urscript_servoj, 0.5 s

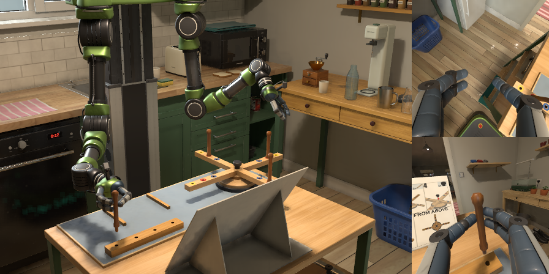R joints 31 17 71 92 -55 -3, 732 -462 165, 96 -28 0, -28 -96 0, 9, tips 0 -14 145, 12 12 147, -12 12 146. L joints 45 -2 132 44 -97 90, 448 462 202, 45 35 -82, 62 -79 0, 43, tips 0 31 146, 12 -30 146, -12 -30 147. Torso joints 677. Base. Camera 1964 -978 847, -78 53 -34, 56 83 0
servoj([0.5357, 0.2903, 1.2334, 1.6057, -0.9519, -0.0562]) # right
rq_move(237) # right
set_thumb([0.000, -0.014, 0.145]) # right
set_index([0.012, 0.012, 0.147]) # right
set_middle([-0.012, 0.012, 0.146]) # right
servoj([0.7788, -0.0326, 2.3077, 0.7691, -1.7012, 1.5667]) # left
rq_move(167) # left
set_thumb([0.000, 0.031, 0.146]) # left
set_index([0.012, -0.030, 0.146]) # left
set_middle([-0.012, -0.030, 0.147]) # left
set_torso([0.677])
set_base([0.000, 0.000, 0.0000])

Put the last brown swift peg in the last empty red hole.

servoj([0.4471, 0.1045, 1.5542, 1.5306, -1.0379, 0.0981]) # right
rq_move(255) # right
set_thumb([0.000, -0.006, 0.142]) # right
set_index([0.012, 0.005, 0.144]) # right
set_middle([-0.012, 0.007, 0.144]) # right
